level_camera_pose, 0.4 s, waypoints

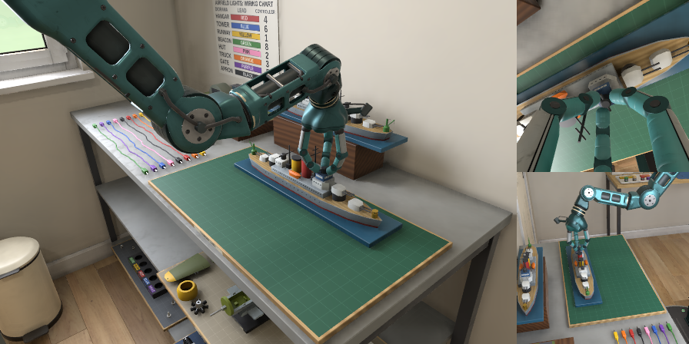R 125 382 763, 0 100 0, -36 0 -93, 15, tips 0 -13 153, 16 9 153, -14 8 152. Base. Camera 491, -2 46 89, 100 5 0
R531596441500600500464500407015t500500500i500500500m500500500 B500500500

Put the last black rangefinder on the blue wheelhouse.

R531591441500600500464500407034t500487500i509505500m491505501
